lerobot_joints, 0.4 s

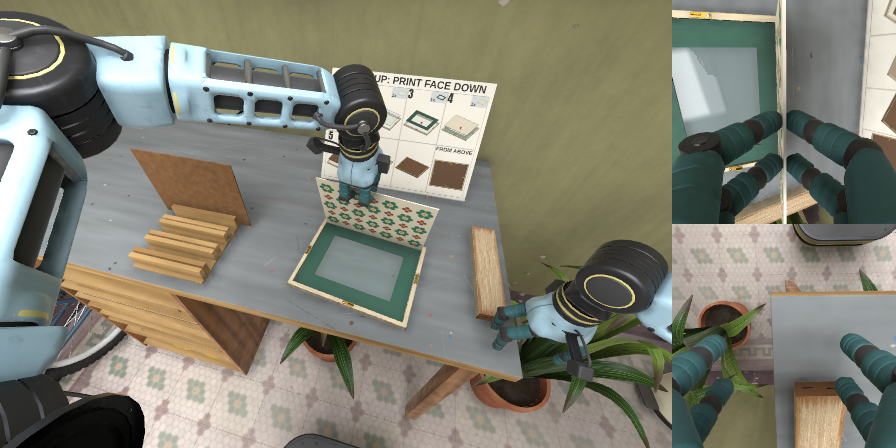R joints 57 70 -72 123 74 -85 -38, 386 -262 915, 0 0 -100, 0 100 0, 80, tips 19 -48 131, 19 48 131, -19 48 131, -19 -48 131. L joints 114 26 -114 93 -85 66 58, 550 73 1049, 31 -4 -95, 94 -14 31, 0, tips 19 8 130, 19 -9 130, -19 -8 131, -19 9 130. Torso joints 736. Base. Head 14 49. Camera 129 18 1434, 64 16 -75, 25 -97 0
{"right_j1.pos": 57.4, "right_j2.pos": 69.9, "right_j3.pos": -71.5, "right_j4.pos": 123.1, "right_j5.pos": 74.1, "right_j6.pos": -85.5, "right_j7.pos": -37.6, "right_grip.pos": 71, "right_thumb_x.pos": 18.5, "right_thumb_y.pos": -48.2, "right_thumb_z.pos": 131.0, "right_index_x.pos": 18.6, "right_index_y.pos": 47.8, "right_index_z.pos": 131.1, "right_middle_x.pos": -18.6, "right_middle_y.pos": 47.9, "right_middle_z.pos": 131.3, "right_ring_x.pos": -18.6, "right_ring_y.pos": -47.9, "right_ring_z.pos": 131.0, "left_j1.pos": 114.0, "left_j2.pos": 25.5, "left_j3.pos": -113.7, "left_j4.pos": 93.5, "left_j5.pos": -84.7, "left_j6.pos": 66.4, "left_j7.pos": 57.7, "left_grip.pos": 0, "left_thumb_x.pos": 18.9, "left_thumb_y.pos": 7.8, "left_thumb_z.pos": 130.4, "left_index_x.pos": 18.6, "left_index_y.pos": -8.8, "left_index_z.pos": 130.2, "left_middle_x.pos": -18.6, "left_middle_y.pos": -8.2, "left_middle_z.pos": 130.7, "left_ring_x.pos": -18.6, "left_ring_y.pos": 8.7, "left_ring_z.pos": 130.4, "t1.pos": 736.2, "forward.pos": 0.0, "left.pos": 0.0, "turn_left.pos": 0.0, "pan.pos": 14.3, "tilt.pos": 48.7}

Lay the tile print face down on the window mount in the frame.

{"right_j1.pos": 57.5, "right_j2.pos": 69.8, "right_j3.pos": -71.5, "right_j4.pos": 123.1, "right_j5.pos": 74.1, "right_j6.pos": -85.5, "right_j7.pos": -37.6, "right_grip.pos": 71, "right_thumb_x.pos": 18.5, "right_thumb_y.pos": -47.9, "right_thumb_z.pos": 130.8, "right_index_x.pos": 18.6, "right_index_y.pos": 48.2, "right_index_z.pos": 131.1, "right_middle_x.pos": -18.6, "right_middle_y.pos": 48.0, "right_middle_z.pos": 131.2, "right_ring_x.pos": -18.6, "right_ring_y.pos": -48.0, "right_ring_z.pos": 131.0, "left_j1.pos": 116.3, "left_j2.pos": 30.1, "left_j3.pos": -118.8, "left_j4.pos": 108.8, "left_j5.pos": -94.2, "left_j6.pos": 60.7, "left_j7.pos": 70.8, "left_grip.pos": 25, "left_thumb_x.pos": 18.9, "left_thumb_y.pos": 23.7, "left_thumb_z.pos": 130.8, "left_index_x.pos": 18.6, "left_index_y.pos": -24.0, "left_index_z.pos": 130.5, "left_middle_x.pos": -18.6, "left_middle_y.pos": -23.4, "left_middle_z.pos": 131.0, "left_ring_x.pos": -18.6, "left_ring_y.pos": 22.7, "left_ring_z.pos": 130.9, "t1.pos": 735.8, "forward.pos": 0.1, "left.pos": 0.0, "turn_left.pos": 0.0, "pan.pos": 14.2, "tilt.pos": 48.7}
